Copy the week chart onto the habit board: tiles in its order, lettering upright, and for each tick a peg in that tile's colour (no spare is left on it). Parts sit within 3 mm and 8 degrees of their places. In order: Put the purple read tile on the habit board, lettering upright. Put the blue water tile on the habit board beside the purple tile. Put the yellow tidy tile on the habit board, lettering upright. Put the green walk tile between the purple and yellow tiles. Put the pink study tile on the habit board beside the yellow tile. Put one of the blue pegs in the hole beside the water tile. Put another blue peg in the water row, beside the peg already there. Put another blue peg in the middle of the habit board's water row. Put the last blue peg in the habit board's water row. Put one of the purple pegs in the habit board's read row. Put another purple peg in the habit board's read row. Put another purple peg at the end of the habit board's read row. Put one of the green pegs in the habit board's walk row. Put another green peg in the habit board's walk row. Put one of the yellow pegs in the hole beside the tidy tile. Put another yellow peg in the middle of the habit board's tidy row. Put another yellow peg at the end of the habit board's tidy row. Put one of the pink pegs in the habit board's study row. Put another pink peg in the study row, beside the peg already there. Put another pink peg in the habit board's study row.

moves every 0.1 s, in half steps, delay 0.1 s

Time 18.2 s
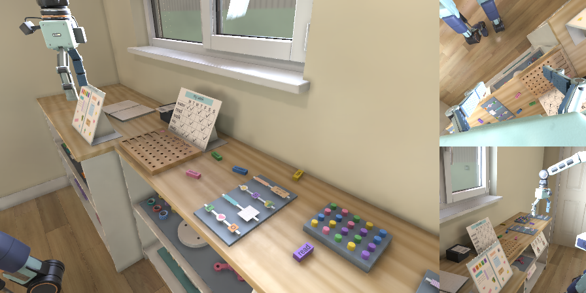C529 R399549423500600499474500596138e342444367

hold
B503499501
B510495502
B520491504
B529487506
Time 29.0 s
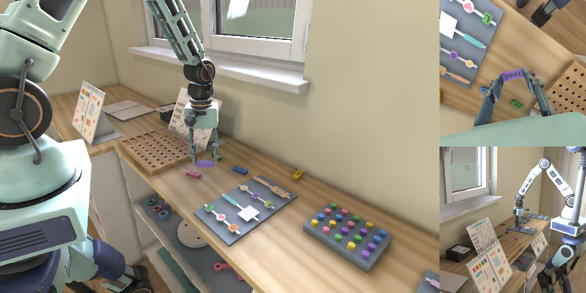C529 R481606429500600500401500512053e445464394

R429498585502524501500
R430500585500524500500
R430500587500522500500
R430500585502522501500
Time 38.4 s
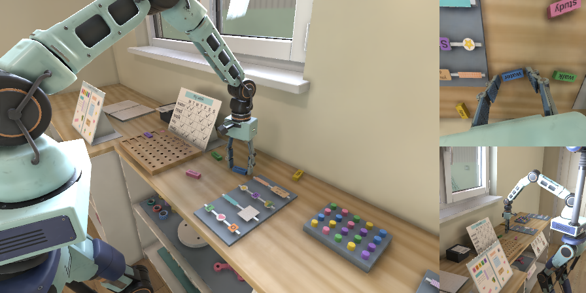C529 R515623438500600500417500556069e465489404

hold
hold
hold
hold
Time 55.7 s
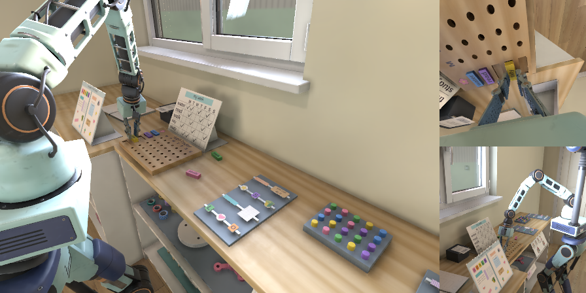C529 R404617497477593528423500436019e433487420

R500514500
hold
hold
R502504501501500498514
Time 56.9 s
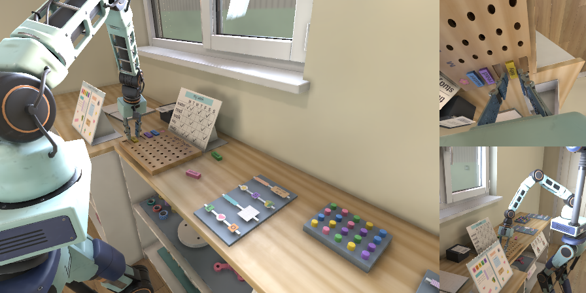C529 R404614496477593528422500437030e432482417

R542464479490520502500
R558486473487528505500
R564498469487532505500e509484484
R564498467488532503500
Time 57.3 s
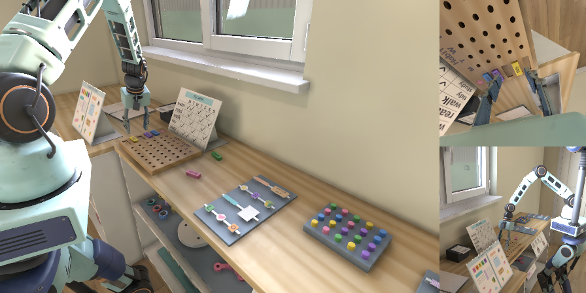C529 R415607491480595525412494452062e434477413

R562498468488532503500
R566500468488532503500
R566498468488532502500
R564498469488532502500
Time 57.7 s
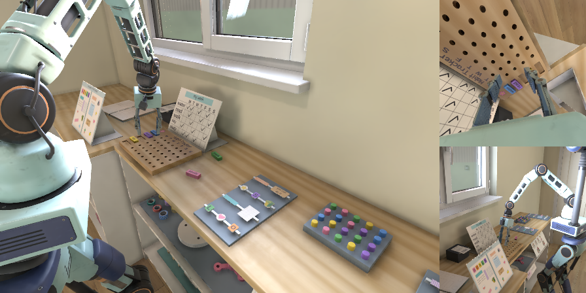C529 R429607484483596521404488476062e437474409

R564498467488534502500
R564500467488534502500
R564500467488532502500
R565498469489532500500
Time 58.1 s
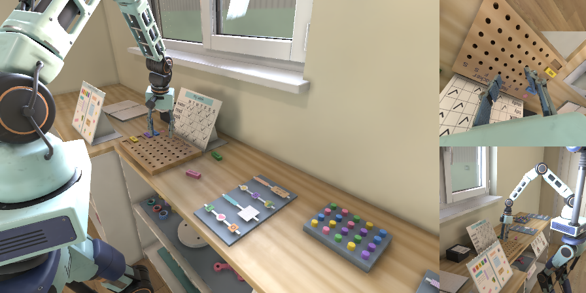C529 R443606476486598517401486502062e439472407

R566498472489534500500
R566498474491534501500
R568500475491534501500
R567498477490532498500
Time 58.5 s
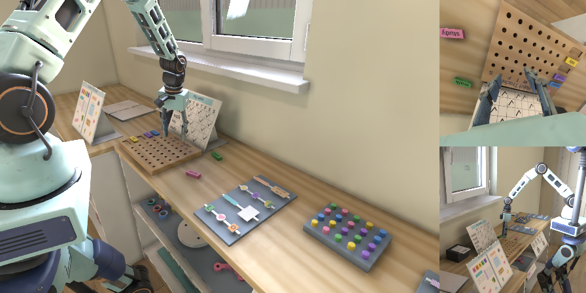C529 R458606470490599513405486529062e441472406

R568498479490532498500
R567500481492534499500
R569500482492534499500
R570498484493534497500
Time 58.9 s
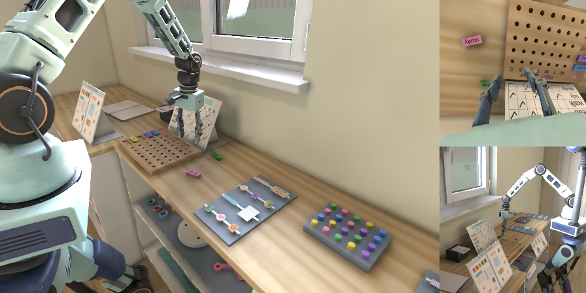C529 R472605465493599508416490553062e444475407

R571498487493534497500
R570500489493534497500
R570500489493534495500
R568500490493532495500
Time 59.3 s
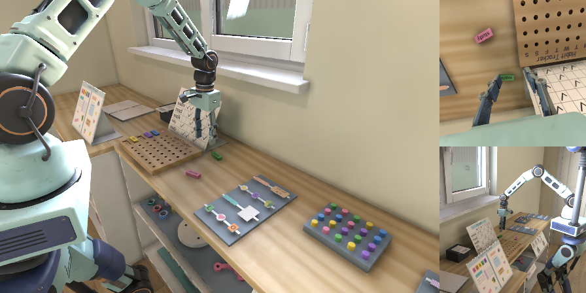C529 R488605462497600504432495573062e447479409

R556506496495528496500
R540514498495524496500
R519516497497516497500
R504514502501508498500
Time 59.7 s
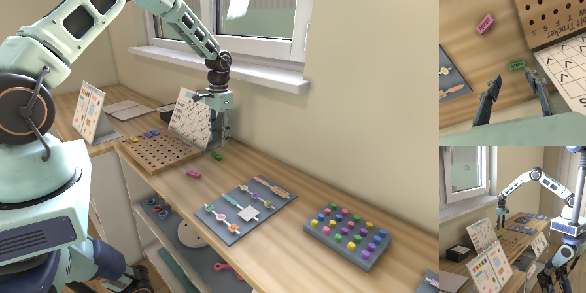C529 R499607461500600500449500586062e449484412

R500510500
R500504500500500500500
hold
R500500500
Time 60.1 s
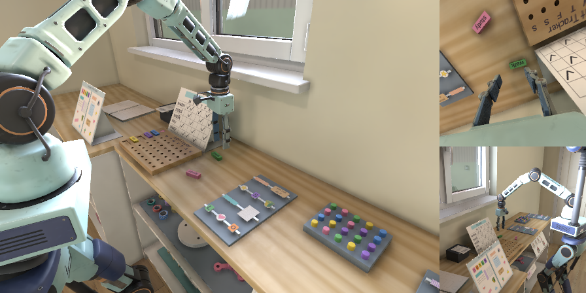C529 R499608461500600500450500587062e449485412

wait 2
R488520508500498500500
R476542516
R478550516500498500500
R487546510500498500500
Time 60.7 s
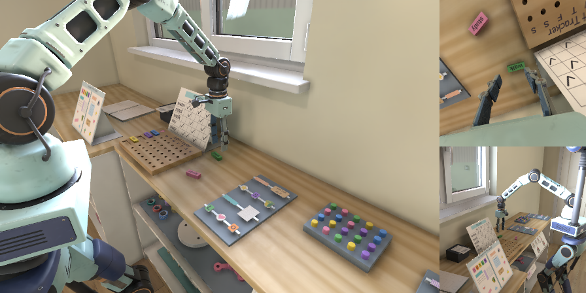C529 R496614463500600500449500586062e449489415

R494534504
R498524504
R500518500
R501516498
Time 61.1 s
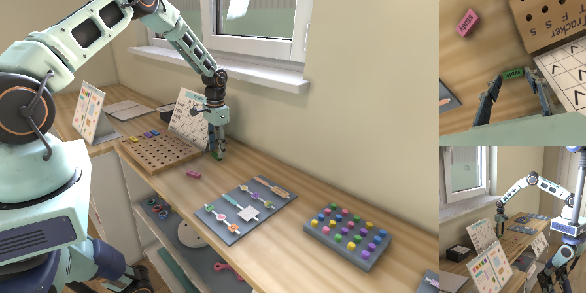C529 R495621464500600500449500586062e450493417

R501510498
hold
R500500500
R500500500500500500482
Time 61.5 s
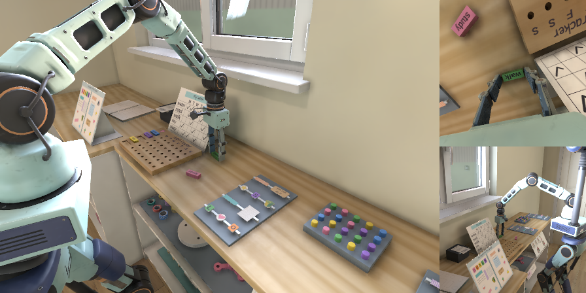C529 R495623464500600500449500586062e450494417

hold
hold
hold
hold
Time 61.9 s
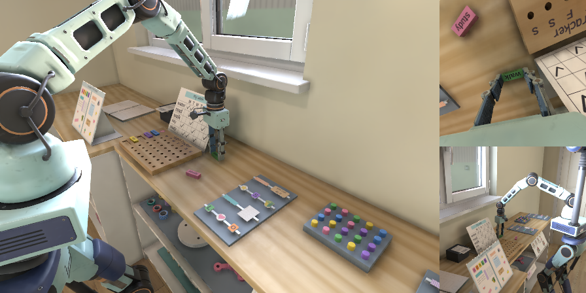C529 R495623464500600500449500586053e450494417

hold
R500498500
R500488500e490494502
R500476500
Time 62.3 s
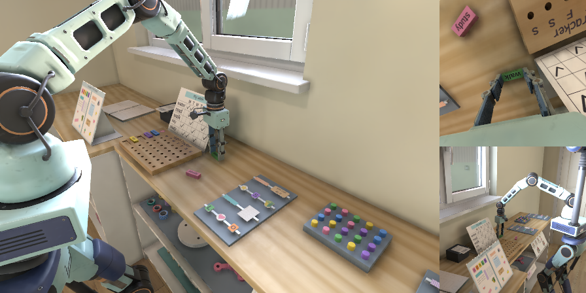C529 R495623464500600500449500586053e449493417

R499464502
R500458500
R500460500
R500470500
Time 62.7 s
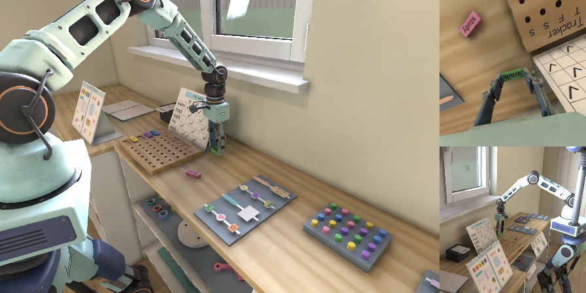C529 R495615464500600500449500586053e447488415

R500484500
hold
hold
hold
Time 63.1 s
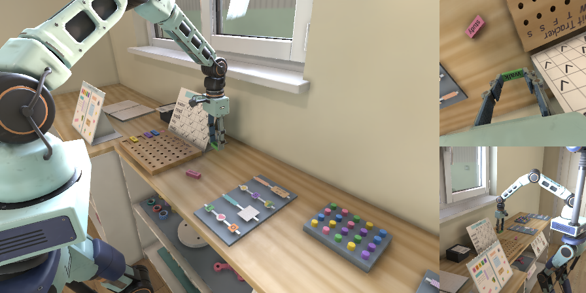C529 R495612464500600500449500586053e447487415

R486494492
R470486485500498500500
R443480486500496500500
R421480496498496499500
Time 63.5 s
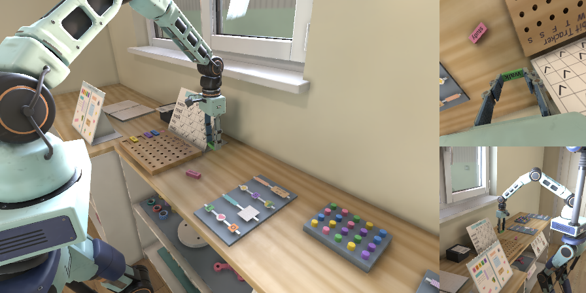C529 R488609462500600501448499585053e443481413

R410486518498496499500
R410494537497494501500
R412500547499494502500
R413500550
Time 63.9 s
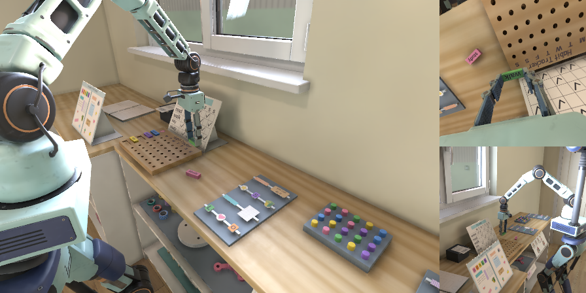C529 R468607469500600500444501583053e431478415

R411500551502496501500
R411500551500496500500
R411500551500496500500
R411500549502496501500
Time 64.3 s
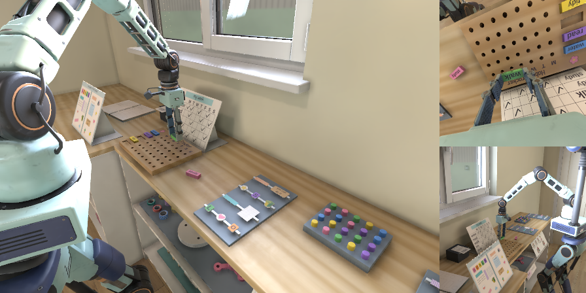C529 R449607480501600500442501582053e421481419

R411500549501496503500
R411500549499494502500
R411502551
R411502551502496501500
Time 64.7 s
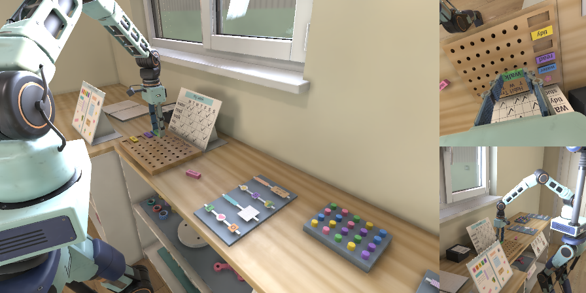C529 R429607491500600499440501580053e411486422

R413500550502496501500e454532515
R419502546502496501500e456536516
R439518535502496501500
R462532523502496501500
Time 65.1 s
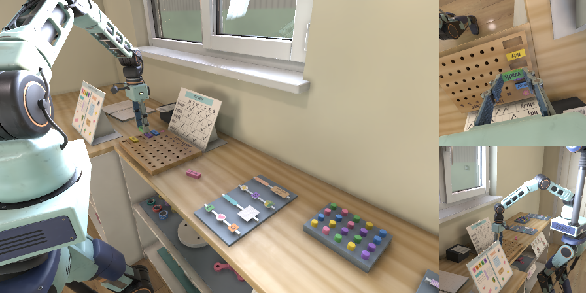C529 R412609501500600500437500578053e402494426

R483532510
R495520502
R500508500
hold
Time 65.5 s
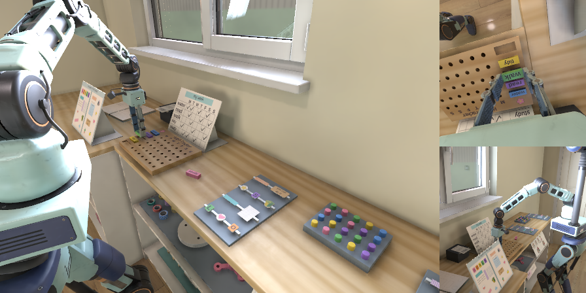C529 R410614502500600500436500577053e402498427

hold
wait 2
R503512499
R504520500498500499500
R504520500
